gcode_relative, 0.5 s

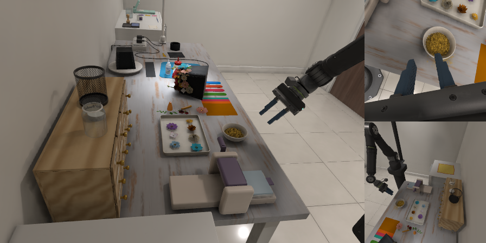R 468 210 123, -5 66 -75, 81 46 35, 35. Camera -201 647 579, 81 -15 -57, -13 -99 8

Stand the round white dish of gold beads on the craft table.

M2
